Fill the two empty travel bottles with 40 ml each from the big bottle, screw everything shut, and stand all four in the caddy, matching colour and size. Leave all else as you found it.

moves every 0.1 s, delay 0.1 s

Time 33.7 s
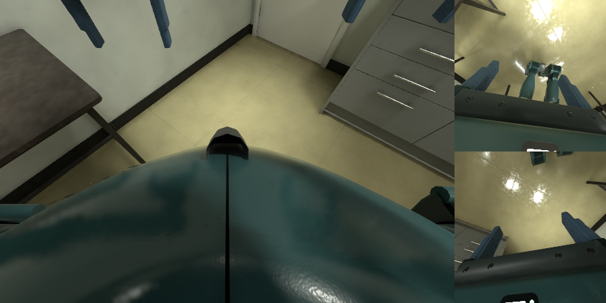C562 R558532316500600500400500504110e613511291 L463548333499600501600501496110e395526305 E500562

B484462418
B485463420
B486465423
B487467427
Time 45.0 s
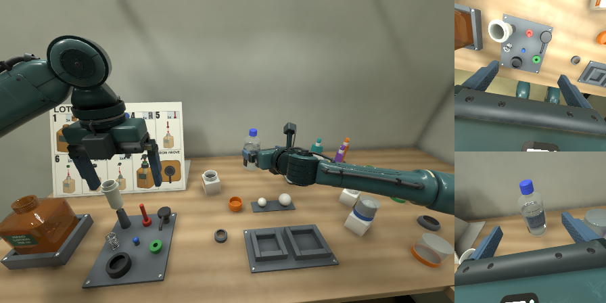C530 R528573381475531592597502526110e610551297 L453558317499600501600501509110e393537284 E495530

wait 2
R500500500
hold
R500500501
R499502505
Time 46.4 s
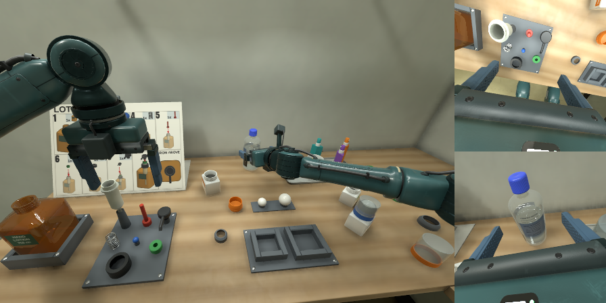C530 R526580395475534591596501526110e602553303 L453558317499600501600501509110e393537284 E495530

R493509520500498500500
R495507517
R496504514500499500500
R498502508
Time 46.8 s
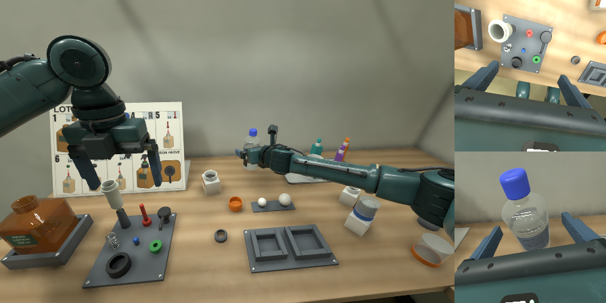C530 R523584404473534590596501529110e595555306 L453558317499600501600501509110e393536284 E495530

R499500503
hold
hold
R500500500500500500460
R500500500500500500460
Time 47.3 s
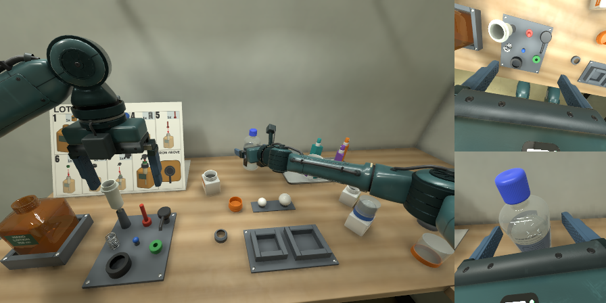C530 R522585406472534590596501530110e594555307 L453558317499600501600501509110e393537284 E495530

R500500500500500500460
R500500500500500500460
R500500500500500500460
R500500500500500500460
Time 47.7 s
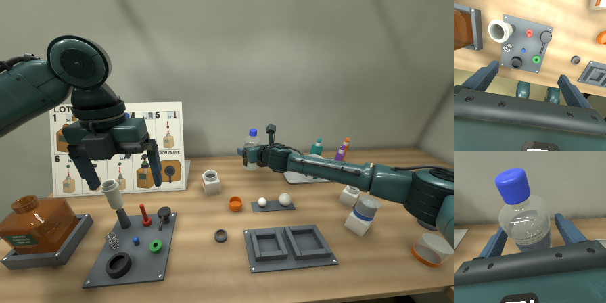C530 R522585406472534590596501530082e594555307 L453558317499600501600501509110e393537284 E495530

R500500500500500500460
R500500500500500500460
R500500500500500500490
R500500500500500500490
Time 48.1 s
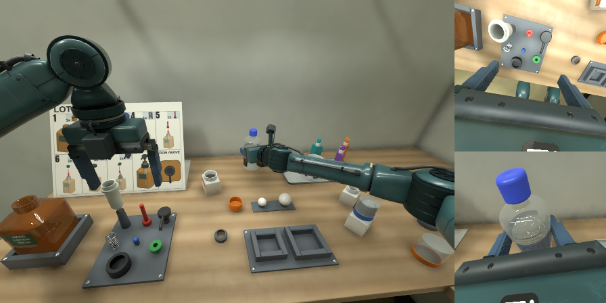C530 R522585406472534590596501530064e594555307 L453558317499600501600501509110e393537284 E495530

R500500500500500500490
hold
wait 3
R500492499500499500500
R500485499500498500500
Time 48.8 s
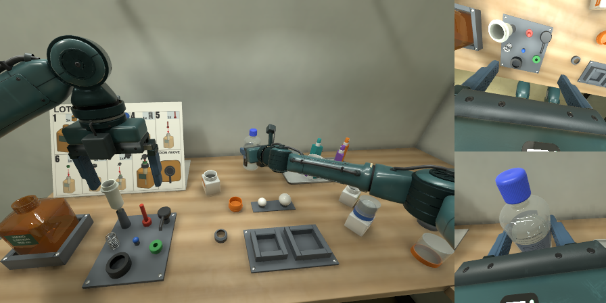C530 R522585406472534590596501530064e594555307 L453558317499600501600501509110e393537284 E495530

R500477498501497500500
R500475496500496500500
R499472492500496500500
R498469489500496500500
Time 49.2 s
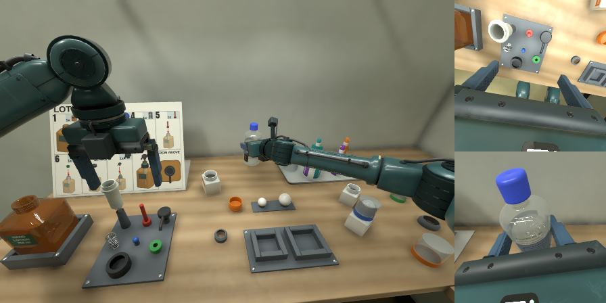C530 R522577405468534589594500533064e596550307 L453558317499600501600501509110e393536284 E495530

R496469482500495500500
R496470477500495500500
R495473471500495500500
R495476467501494500500
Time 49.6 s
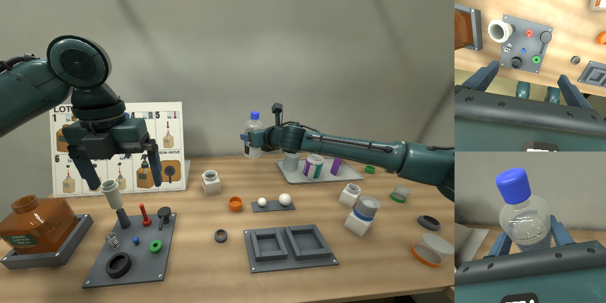C530 R521565398463534586592500540064e601542304 L453558317499600501600501509110e393536284 E495530

R496479463501494500500
R496481461500494500500
R496483458500494500500
R496486457500493500500
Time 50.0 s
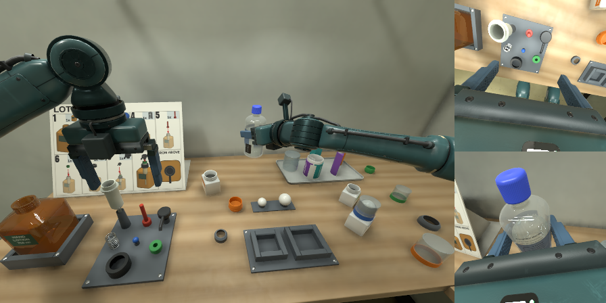C530 R519556383456534583588500547064e608537298 L453558317499600501600501509110e393537284 E495530

R496489457500494500500
R495492457500494500500
R494493459500494500500
R495494462500494501500
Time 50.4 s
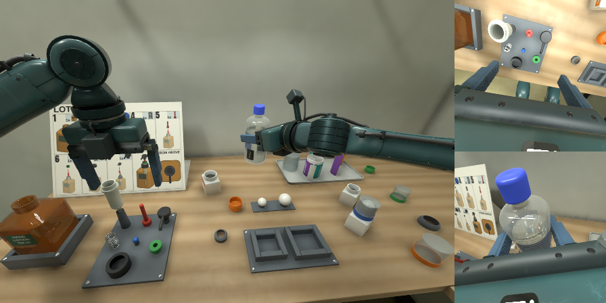C530 R518551365449534579584500555064e616535291 L453558317499600501600501509110e393537284 E495530

R496494464500495501500
R496496467500496500500
R496496471500496500500
R496497475500496500500
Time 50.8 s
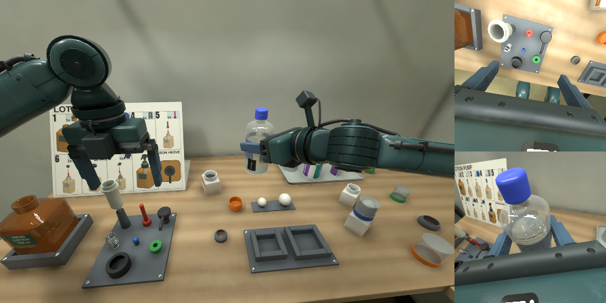C530 R516549349443534575580500561064e620535286 L453558317499600501600501509110e393537284 E495530

R497497479500497500500
R498497483500498500500
R498498490
R499499496500499500500
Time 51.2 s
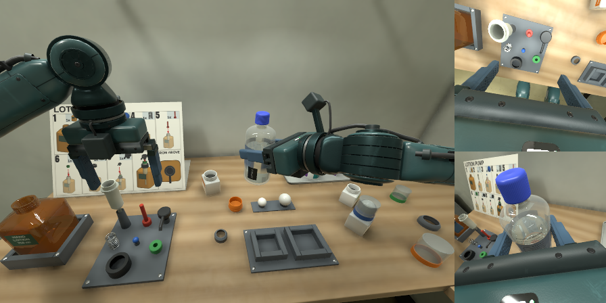C530 R515548340440534572577500564064e622535283 L453558317499600501600501509110e393536284 E495530

hold
hold
hold
B499502503
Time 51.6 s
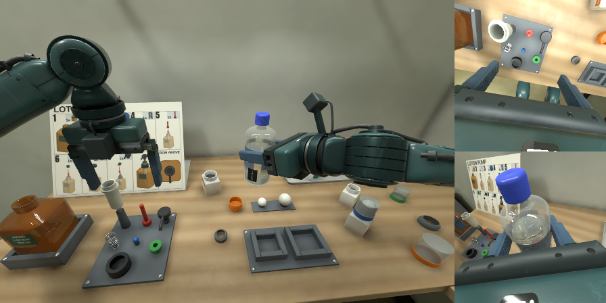C530 R515548339439534572576500565064e622535283 L453558317499600501600501509110e393536284 E495530

B496504509
B493508516
B491511523
B489514529
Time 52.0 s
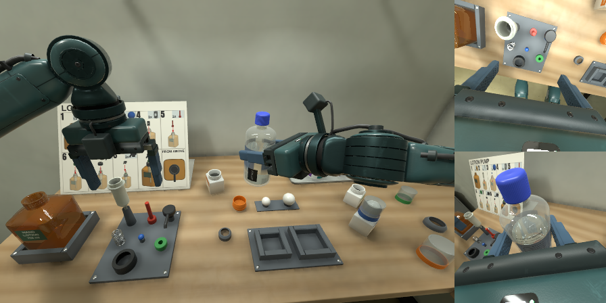C530 R514548339439534571576500565064e621535283 L452558316499600501600501510110e392536282 E495530

B486516536
B483519542
B480522548
B478524553
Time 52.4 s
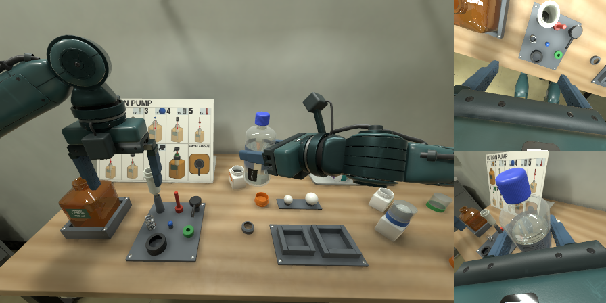C530 R511548338439534572576500565064e619535281 L449558315499600501600501509110e390536282 E495530

B476526558
B474528563
B472531568
B470532572
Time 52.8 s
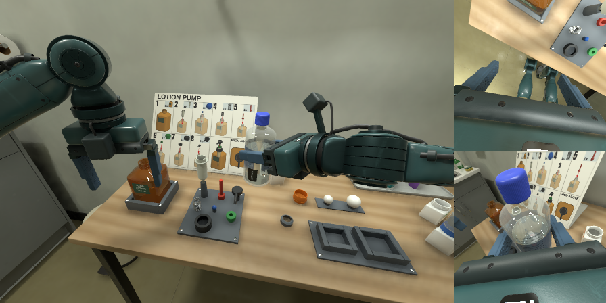C530 R511549337438534571576500565064e618535282 L449559314499600501600501510110e389537281 E495530

B469534575
B467535578
B466536581
B465537583
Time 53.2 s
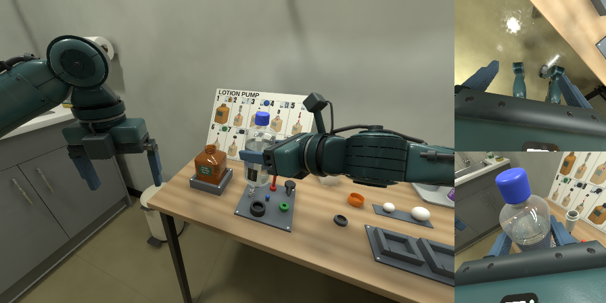C529 R509547338438534571576500565064e617533283 L447557315499600501600501510110e388535281 E495530

B464537585
B464538586
B463538587
B463538587
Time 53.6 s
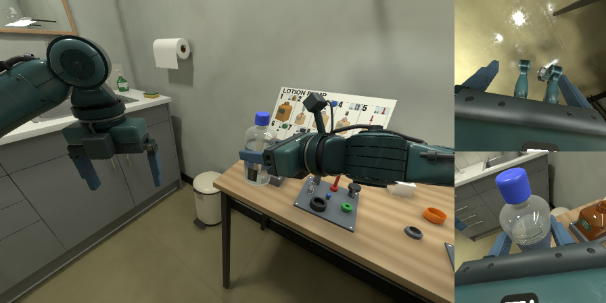C530 R505550341438534571575500566064e613536286 L443560318499600501599501510110e384538284 E495530

B463538586
B464538585
B465537584
B466536582
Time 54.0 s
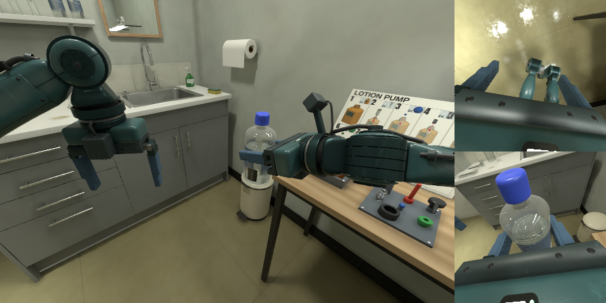C530 R509548339439534572576500565064e616534283 L447558316499600501600501509110e387536283 E495530

B467535579
B469534576
B470532572
B472531568
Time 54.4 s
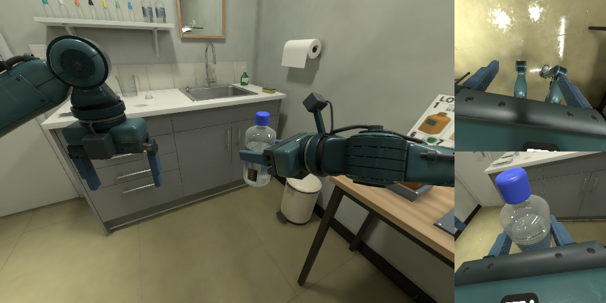C530 R507548342438534571575500566064e615535288 L445558319499600501599501511110e386537284 E495530

B473529564
B476527560
B478524554
B480522548
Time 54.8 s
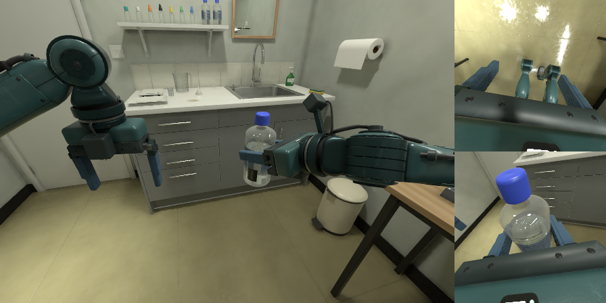C530 R512549336439534571576500565064e619535281 L450559313499600501600501510110e390537280 E495530

B483520543
B485517537
B488514531
B490511524
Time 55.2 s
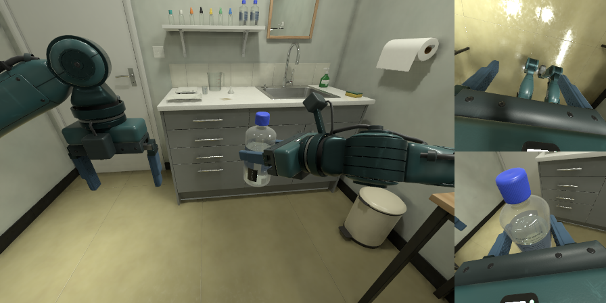C530 R516550339439534572576500564064e624537282 L454561317499600501600501509110e395539284 E495530

B494508517
B496505510
B499502505
B500502504
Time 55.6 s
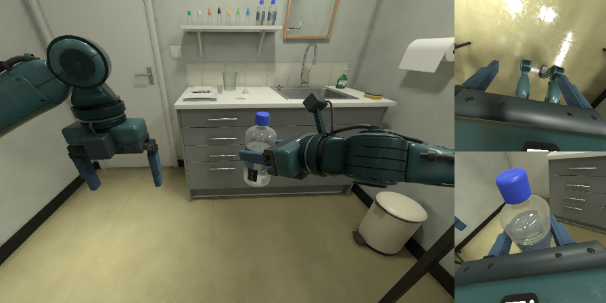C530 R516547336441534573578500563064e622533278 L453557315499600501600501507110e393535283 E495530

B502504509
B503508516
B504512523
B505515529
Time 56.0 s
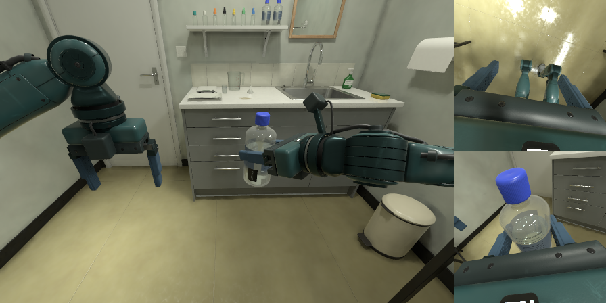C530 R515547336440534573577500564064e621533278 L452557315499600501600501507110e392535283 E495530

B505517535
B506520541
B507523546
B509526552
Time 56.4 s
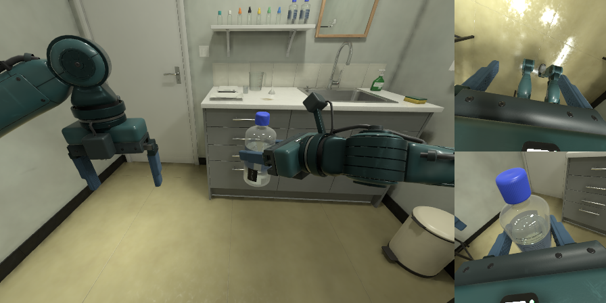C530 R508551339439534572576500565064e615537283 L446561317499600501600501509110e386539284 E495530

B509528557
B509530562
B510532566
B511535570
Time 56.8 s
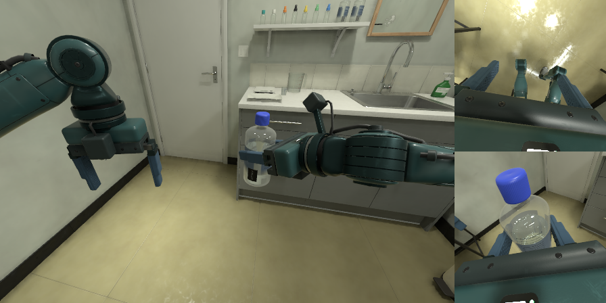C530 R509548341438534571576500566064e617534285 L447558317499600501600501510110e388536284 E495530

B511537573
B511538576
B511539579
B512540581
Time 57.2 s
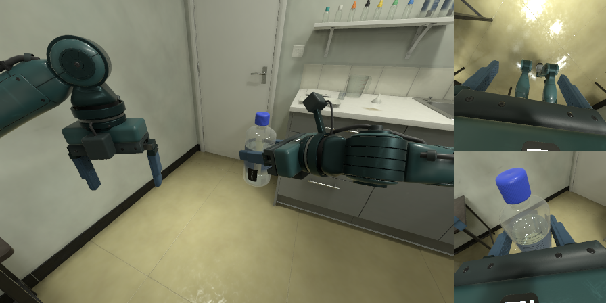C530 R507554341438534571575500566064e615541286 L445564318499600501599501510110e386542284 E495530

B512541583
B512542584
B512542584
B512542584
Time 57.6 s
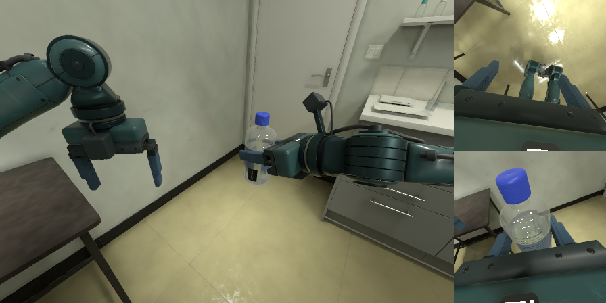C531 R507550342438534570575500566064e615536287 L445560318499600501599501511110e386538284 E495530

B512542584
B512542584
B512541582
B511540580
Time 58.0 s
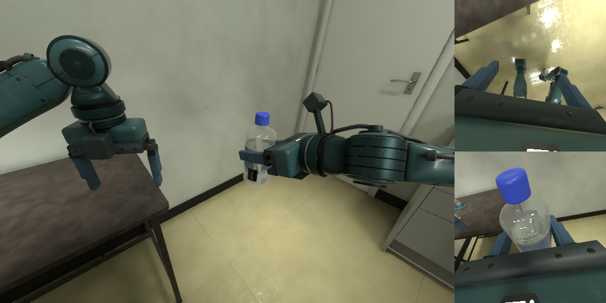C530 R508548340437534570574500567064e617534286 L447558316499600501599501512110e388536281 E495530

B511539578
B511537575
B511535572
B510533568
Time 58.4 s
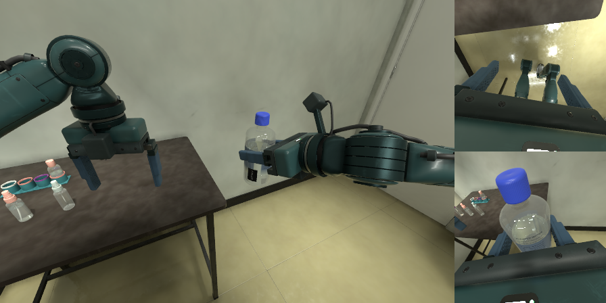C530 R507549340438534570575500566064e615536286 L445560317499600501599501511110e386538282 E495530

B510532564
B509530559
B508527554
B508524549
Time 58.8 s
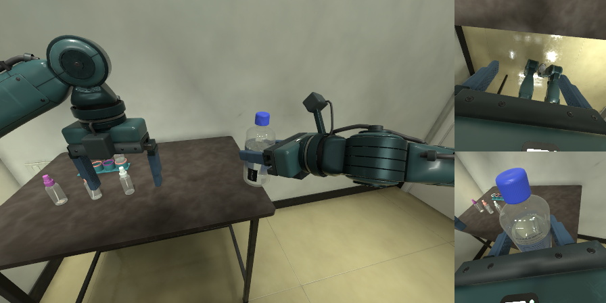C530 R508549342439534571576500565064e615535286 L446559319499600501600501510110e386537285 E495530

B507521544
B506518538
B505515532
B505513526
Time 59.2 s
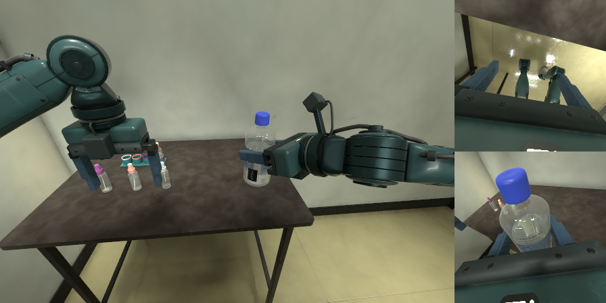C530 R512550336440534572577500564064e619536279 L449560314499600501600501508110e390538281 E495530

B504510519
B502506513
B501503506
hold
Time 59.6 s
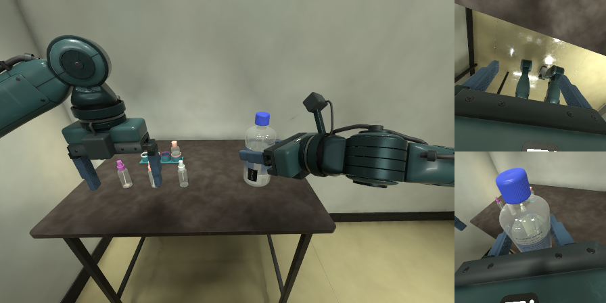C530 R514548340441534573578500562064e620535281 L451559319499600501600501506110e391537288 E495530

hold
hold
hold
hold
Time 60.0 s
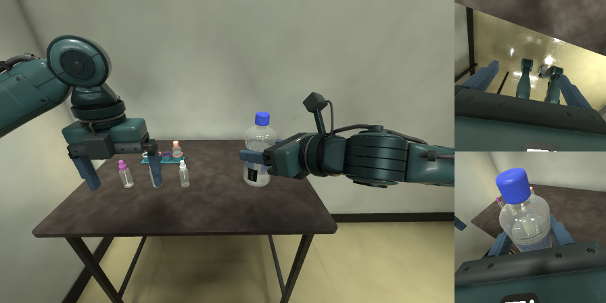C530 R514548340441534573578500562064e620535280 L452558319499600501600501506110e391537288 E495530

B501500500
B508503499
B520506498
B533511497
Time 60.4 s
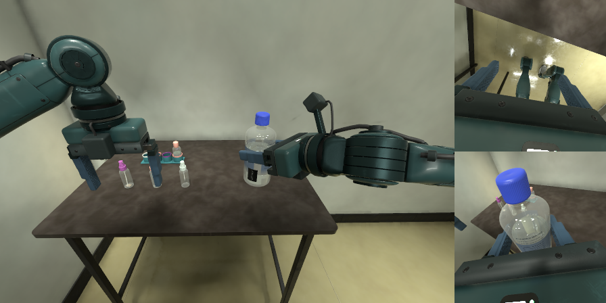C530 R514548340441534574578500562064e619535281 L451558320499600501600501506110e391537289 E495530

B544514496
B553517495
B559519495
B562520495
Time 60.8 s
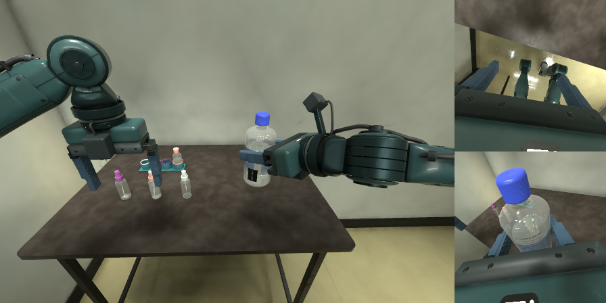C530 R512548343440534572577500564064e618535286 L449558321499600501600501508110e389537289 E495530

B563520494
B561519494
B556518495
B548515496
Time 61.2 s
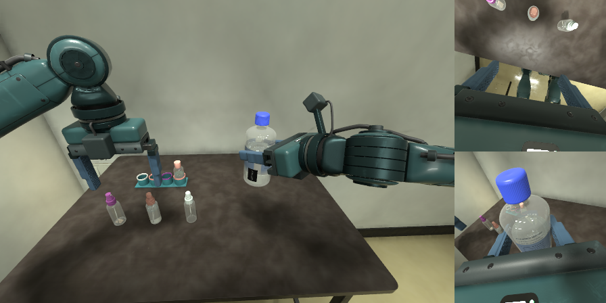C530 R513549342440534572577500564064e620536284 L450559320499600501600501508110e391537287 E495530

B538512496
B527509497
B515505499
hold
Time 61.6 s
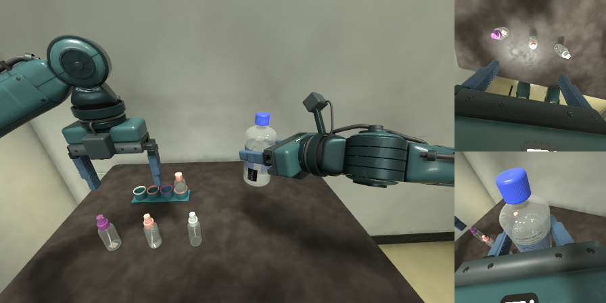C531 R514550336440534572577500564064e621536278 L452560314499600500600501508110e392538282 E495530

hold
hold
hold
hold
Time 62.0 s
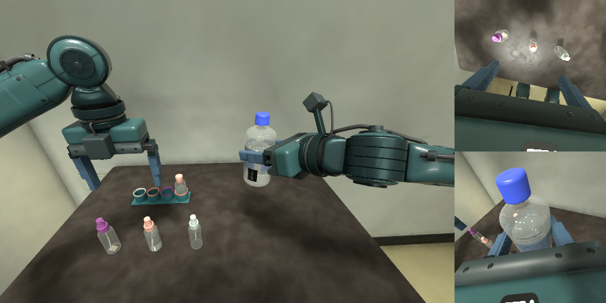C529 R510546341441534573578500562064e616533282 L447556321499600501600501506110e387535289 E495530

hold
E502502
E512517
E527541
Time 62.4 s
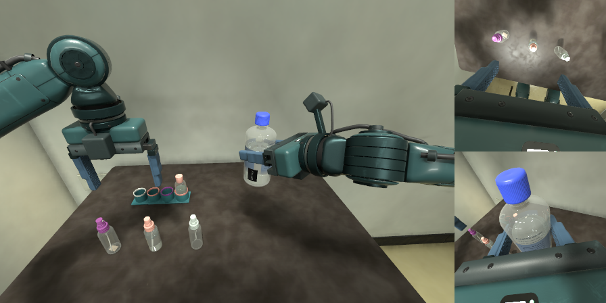C530 R510546341441534573578500562064e616533282 L447557321499600501600501506110e387535289 E495530

E539560
E539559
hold
hold
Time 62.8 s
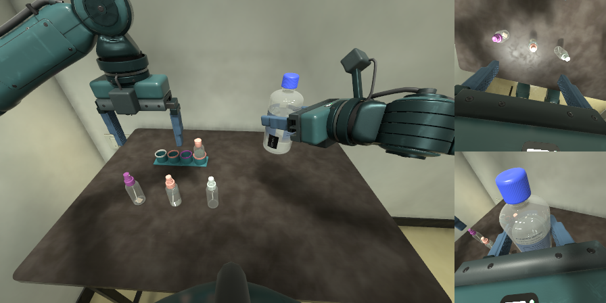C539 R528545338448534578583500556064e628532270 L463555323499600501600501497110e400534297 E502541

hold
hold
hold
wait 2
R499504502 L504499501500505500460e501494500
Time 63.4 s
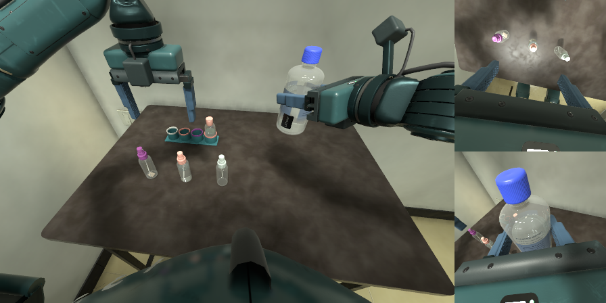C545 R534545341454534582587500549064e629531265 L469555331499600501599501490110e404533310 E505545

R498509505 L507499501500511500460e503488500
R497513508 L510499502500515500460e505487501
R496514509 L511500504500517500460e506486501
R495517510500501500500 L512499505500519500462e507484501
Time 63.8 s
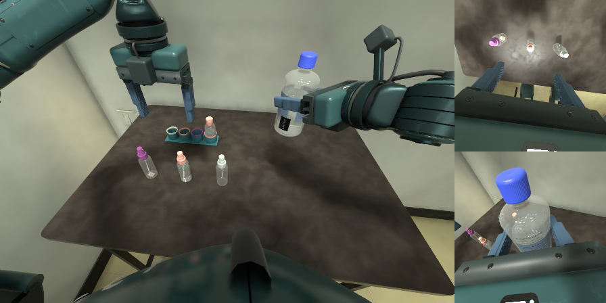C545 R534548343454534582587500549064e628533267 L472554331499600501597501477088e405529310 E505545

R496520510 L514499505500521500500e509482501
R496523511 L516499505500523500500e511480501
R496525511 L518499505500525500500e513481501
R496526510500501500500 L519498505500527499500e515482502
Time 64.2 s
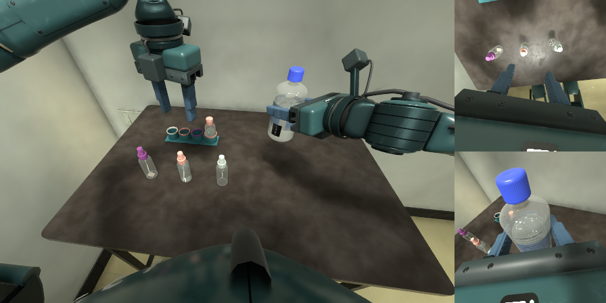C545 R532556347455534582588500548064e626537271 L477554333499600501586501449052e409522310 E505545

R496527509 L519498506500529499500e516486503
R496528507 L520498507501530500500e519493506
R497530504500500501500 L521499507501531500500e520500508
R498529503500501501500 L522499507500533500500e522502509
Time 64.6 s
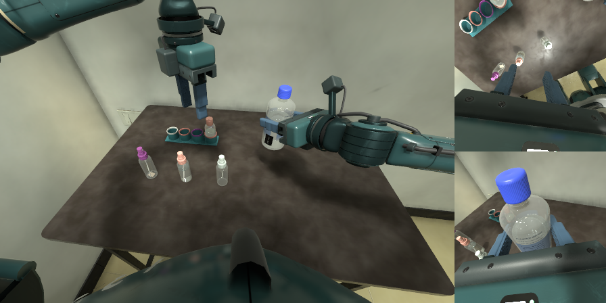C545 R530568351456534583588500547064e624544275 L485553336500600501558501419050e416516312 E505545

R499529502 L522499507500534500500e522502508
R498528502 L524499507500535500500e525502508
R498526501 L525499506500535500500e525503507
R498522502 L524499507500536500500e524497504
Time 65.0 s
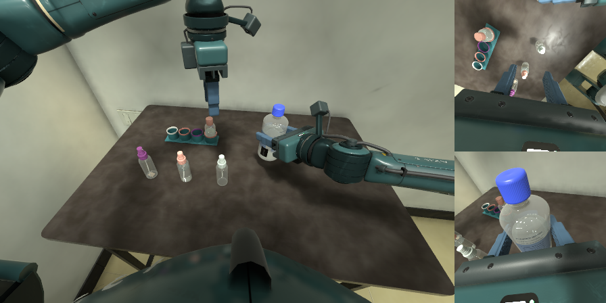C545 R529580352456534583589501546064e622551276 L493553339500600501513501401050e426517315 E505545

R499519502500501500500 L523500507500537499500e523492502
R500515501 L524500506501537499500e523495502
R500513499 L525502505501536500500e525501503
R500508499 L525502505500536500500e526504503
